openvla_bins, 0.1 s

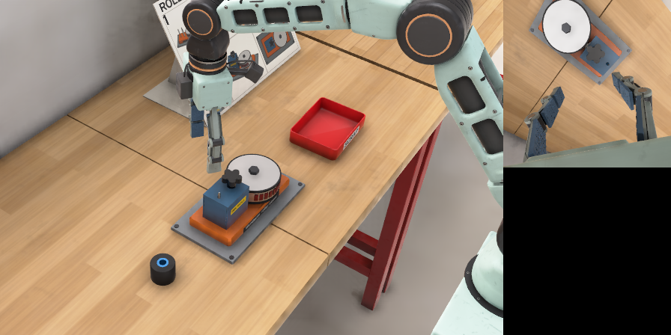R -85 -39 1295, -7 73 68, 34 65 -67, 92. Base. Camera 1890, 7 -74 -67

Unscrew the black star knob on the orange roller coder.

135 132 130 129 119 120 138 128 128 128
